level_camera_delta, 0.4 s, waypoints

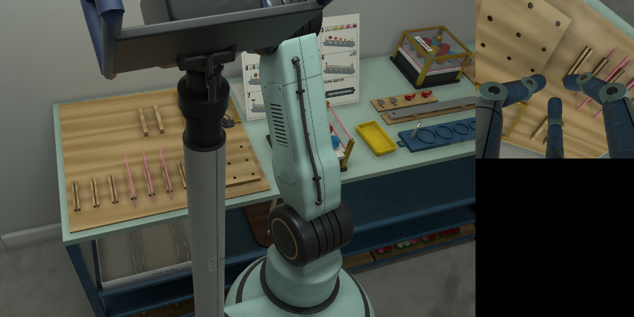R -31 873 828, 1 100 0, -95 1 -31, 24, tips 0 -20 147, 17 10 147, -18 11 147. Base. Camera 1030, 5 75 66, 100 -7 0

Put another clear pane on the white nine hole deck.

R405551472500500501501t500500501i500500500m500500500 B500500500
